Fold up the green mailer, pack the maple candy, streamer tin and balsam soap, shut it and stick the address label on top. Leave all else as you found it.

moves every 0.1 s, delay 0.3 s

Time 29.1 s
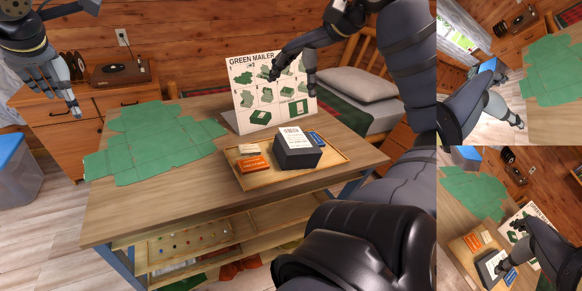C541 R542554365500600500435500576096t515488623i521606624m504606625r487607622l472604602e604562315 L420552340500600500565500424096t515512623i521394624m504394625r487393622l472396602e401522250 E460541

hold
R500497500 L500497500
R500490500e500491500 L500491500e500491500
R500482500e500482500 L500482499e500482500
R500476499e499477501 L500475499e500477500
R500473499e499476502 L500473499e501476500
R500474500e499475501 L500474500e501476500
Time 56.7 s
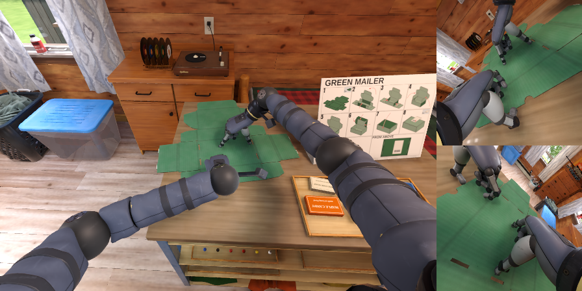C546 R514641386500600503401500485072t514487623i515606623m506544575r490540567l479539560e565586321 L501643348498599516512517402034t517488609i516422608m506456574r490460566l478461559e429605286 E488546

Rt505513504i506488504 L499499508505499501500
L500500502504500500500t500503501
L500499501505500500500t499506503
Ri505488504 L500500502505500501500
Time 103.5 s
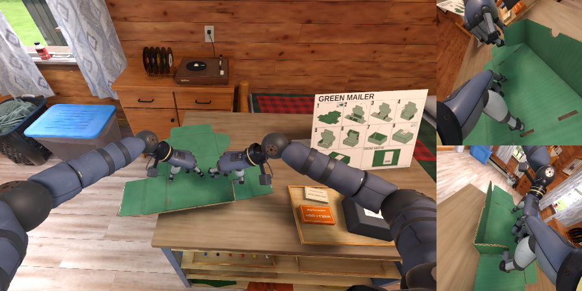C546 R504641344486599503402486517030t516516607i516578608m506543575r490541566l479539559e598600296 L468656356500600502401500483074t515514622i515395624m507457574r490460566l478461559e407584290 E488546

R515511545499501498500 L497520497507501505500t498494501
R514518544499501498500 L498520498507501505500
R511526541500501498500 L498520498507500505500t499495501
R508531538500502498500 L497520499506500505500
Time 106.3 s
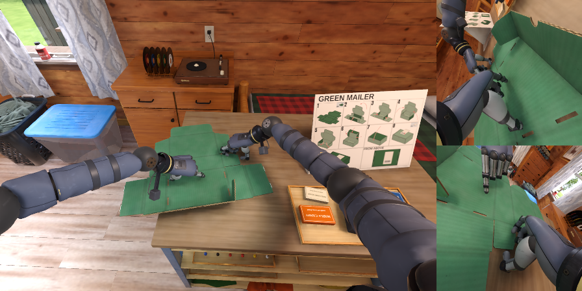C546 R514659383491600503403491521030t515516607i516578608m506543575r490541566l479539559e574601311 L469656356496594533401501484071t513512621i515396624m507457574r490460566l478461559e397581286 E488546

R495501502499500501500t502501500 Lt512497501
R495496502500500503500
R495492501500500505500t503502499
R494490501500500506500 Lt512496501
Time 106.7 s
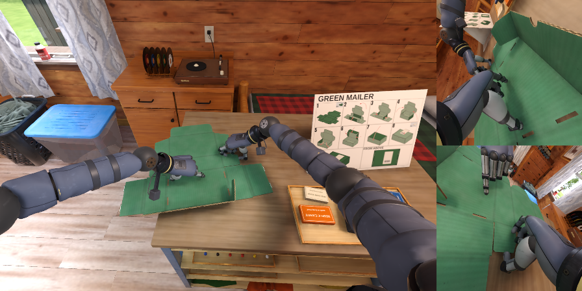C546 R512659383492600503403492521031t514515607i516578608m506543575r490541566l479539559e573601311 L469656356496594533401501484071t513512622i515397624m507457574r490460566l478461559e397581286 E488546

R493490501501500506500t504503498
R492490501501500506500
R493492501500500506500 Lt512497501
hold
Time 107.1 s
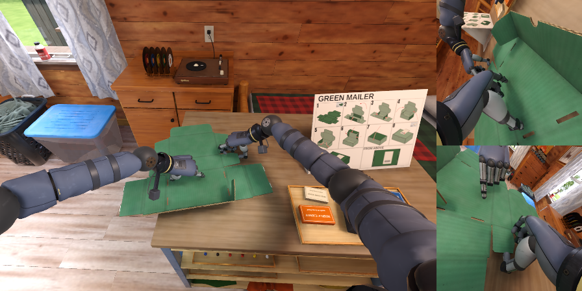C546 R511656383487599503403486521031t514514608i516578608m506543575r490541566l479539559e574601310 L469656355496594533401501484071t514513622i515397624m507457574r490460566l478461559e396581285 E488546

Lt513497501
hold
hold
hold
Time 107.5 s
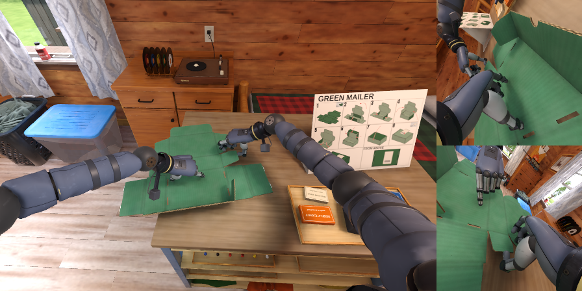C546 R510652382480598505404479520029t516516607i516578608m506543575r490541566l479539559e576601309 L469656355496594533401501485071t514513622i515398624m507457574r490460566l478461559e397581286 E488546

R492496500501500507500
R488489498503500514500e507508491
R484487497503500517500
R481488497503500517500 Lt512496500
R477490497503500517500 Lt512496500
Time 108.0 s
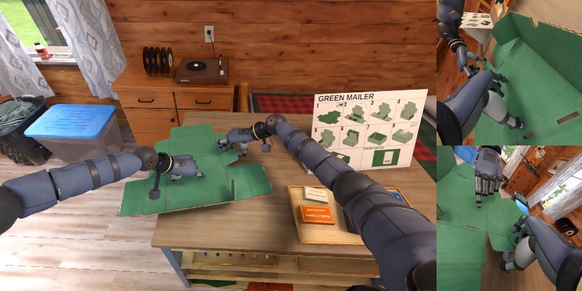C546 R509649382474596506406473520029t516516607i516578608m506543575r490541566l479539559e577602308 L469656355496594533401501485071t516513622i515398625m507457574r490460566l478461559e397581286 E488546

R477491499503500515500t501499500
R475497499501500507500t500499500 Lt510497501
R473504500499500499500 Lt508496501
R472512501497500491500t499499500 Lt510497501
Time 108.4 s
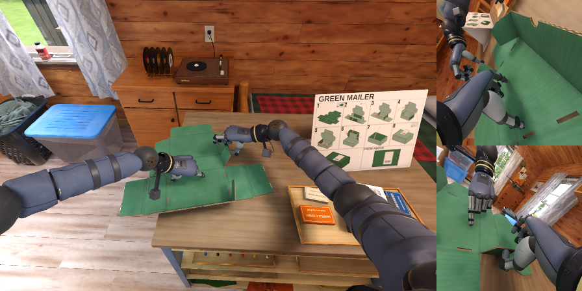C546 R501643380452587511415450518028t518517606i516578608m506543575r490541566l479539559e578607304 L469656355496594533401501485070t517512622i516397624m507457574r490460566l478461559e397581286 E488546

R473517502496500486500 Lt508496501
R475520502497501485500t498499500 Lt511497501
R476523501497500486500 Lt507496501
R480526500497500486500 Lt508496501
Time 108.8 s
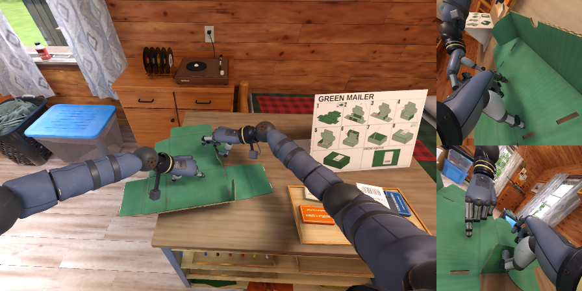C546 R490645379456589509413455518029t518517607i516578608m506543575r490541566l479539559e572608305 L469656355496594533401501484070t517513622i515398624m507457574r490460566l478461559e397581286 E488546

R485527501497500487500t499499500 Lt505496501
R492519502498500492500 Lt503496501
R497509503 Lt502496501
Lt501496501
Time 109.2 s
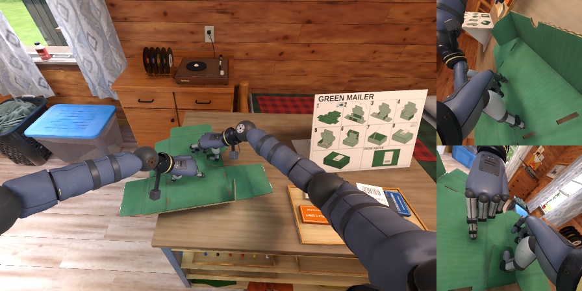C546 R481654378475597506405475520029t516516607i516578608m506543575r490541566l479539559e563605310 L469656355496594533401501484070t517513622i515398624m507457574r490460566l478461559e397581286 E488546

Lt503496501
Lt501495501
Rt501500500 Lt504496501i503511503
R503499504500500502500e508499500 Lt501495501
R511487505501500506500 Lt504496501
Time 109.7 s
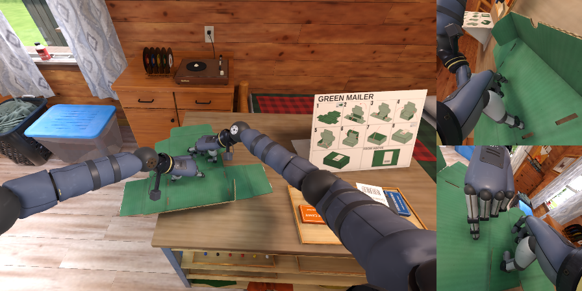C546 R480656378480598505404479520030t515516607i516578608m506543575r490541566l479539559e559604312 L469656355496594533401501483071t515513622i514398624m507457574r490460566l478461559e397581286 E488546

R520478507501500509500 Lt501495501
R527478508501500509500 Lt503496501
R531485509501500508500 Lt500496501
R535494509501500507500 Lt501496502
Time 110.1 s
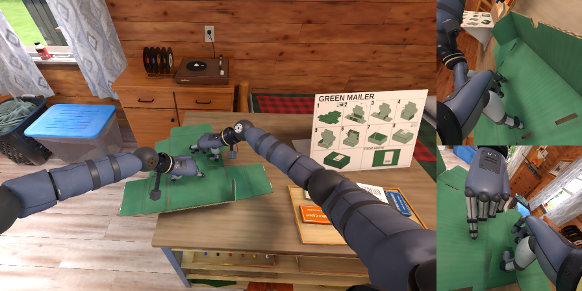C546 R483651378475597506405474520030t516516607i516578608m506543575r490541566l479539559e563603311 L470656355496594532401501483070t516512622i515397625m507457574r490460566l478461559e397581286 E488546

R537496506 Lt504496502i503511503
R537488499499498499500 Lt503496501
R537483492498497495500 Lt500496501
R538487487498497493500e536485492
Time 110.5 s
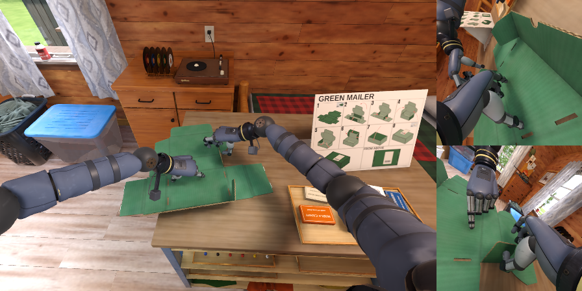C546 R494645380465593508408464519030t516516607i516578608m506543575r490541566l479539559e574604308 L469656355496595532401502483070t515512622i515397624m507457574r490460566l478461559e397581286 E488546

R539496484498497493500 Lt503496501i503511503
R539506482498497493500 Lt503496501
R537514481498497493500 Lt499496501
R536518481498497493500 Lt503496501
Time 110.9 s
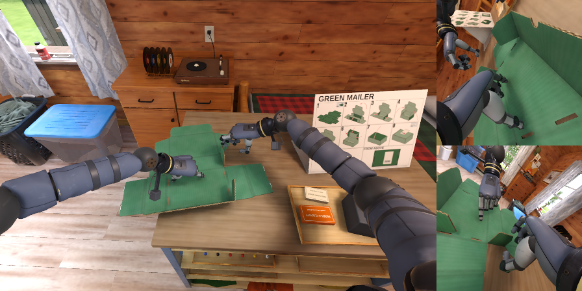C546 R513638375471596507406471516030t516516607i516578608m506543575r490541566l479539559e587601304 L469656355496595532401502483070t515512622i515397625m507457574r490460566l478461559e397581286 E488546

R534522479498497494500 Lt502496501
R530525477498497494500
R526528475498497493500 Lt500496501
R524529475498497493500 Lt504497502i504511503
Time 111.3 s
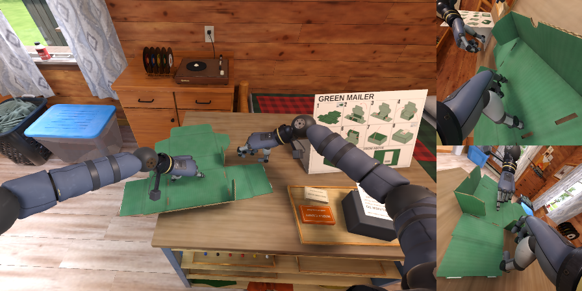C546 R529643365481598504403480513030t516516607i516578608m506543575r490541566l479539559e600598297 L469656355496594533401502483070t515512622i515397625m507457574r490460566l478461559e397581286 E488546

R519525480498498495500 Lt503496501
R510515491 Lt505497501
R502506500499500499500 Lt503496501i503510502
Lt502496501
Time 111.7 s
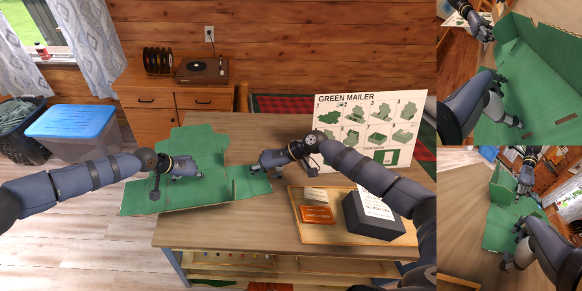C546 R541654353490599502401490509030t516516607i516578608m506543575r490541566l479539559e608596288 L469656355496594533401502483070t515512622i515397625m507457574r490460566l478461559e397581285 E488546

hold
Lt499496501i503511503
Lt504497501i503512503
R500502503 Lt503497501
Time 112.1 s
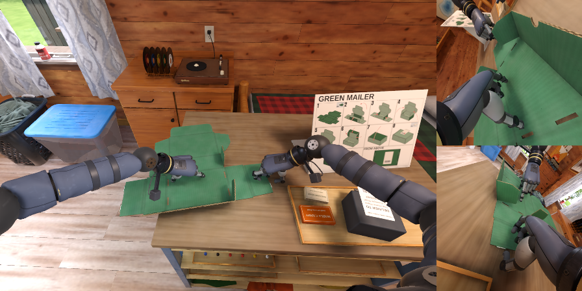C546 R542656351491600501401491509030t516516607i516578608m506543575r490541566l479539559e610596286 L469656355496594533401502483070t515512621i515397624m507457574r490460566l478461559e397581285 E488546

Lt502497501
Lt504497501
Lt503497501
Lt500496501
hold
Lt502496501
R500502504 Lt503497501
Lt503497502
R500503503
R498510503 Lt504496502
R495517503 Lt504496501
R494516502 Lt503496501
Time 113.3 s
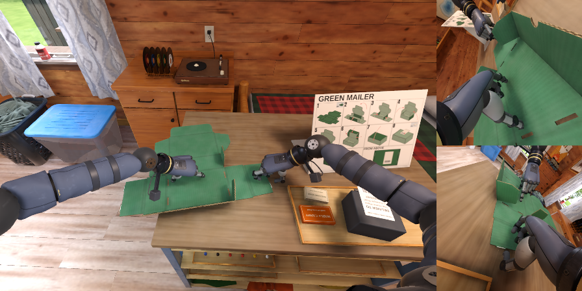C546 R542656351491600501401491509030t516516607i516578608m506543575r490541566l479539559e610596286 L469656355497594533401502483070t515512622i515397624m507457574r490460566l478461559e397581285 E488546

R495509502 Lt500496501
R494506502 Lt503496501
R493506502 Lt503496501
R493506501 Lt504496501
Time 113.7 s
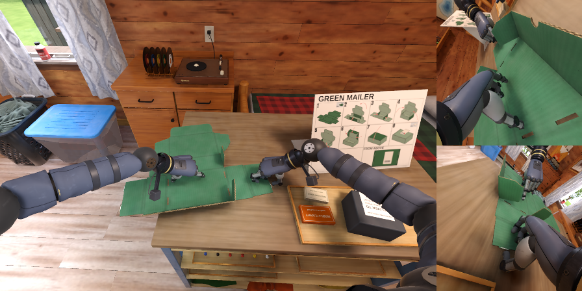C546 R541660351491600502401491509030t516516607i516578608m506543575r490541566l479539559e608598286 L469656355496594533401502483070t515512622i515397624m507457574r490460566l478461559e397581286 E488546

R492506501e499500502
R492505501 Lt503496501
R491504501 Lt501496501
R492501501499499504500t502503499 Lt499496501
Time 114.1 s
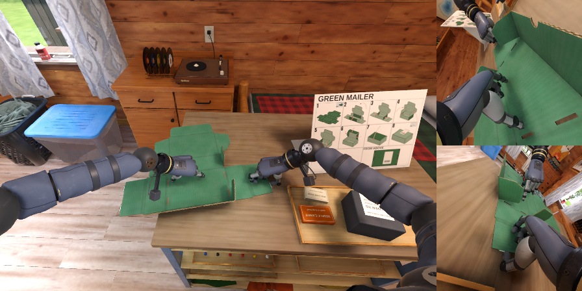C546 R539660351492600502401492509031t515515607i516578608m506543575r490541566l479539559e608598287 L469656356496594533401502483070t515512622i515397624m507457574r490460566l478461559e397581286 E488546

R493499501499499507500 Lt502496502
R494498501500500508500 Lt503496502
R494498501500500508500t501505498 Lt505496501
R494498502500500508500t501506498 Lt505496501
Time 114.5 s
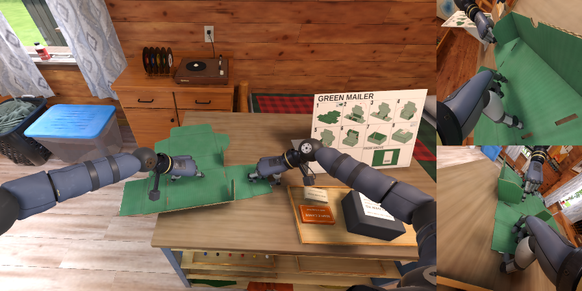C546 R538659351491600502401491508033t515513608i516578608m506543575r490541566l479539559e608598287 L469656355497594533401503483070t514512621i515397624m507457574r490460566l478461559e396581285 E488546

R494498502500500508500t501507497 Lt503496501
R494497502500500509500 Lt500496501
R494497501500500510500t501507496 Lt504496502
R494498502500500511500t500507496 Lt506496502
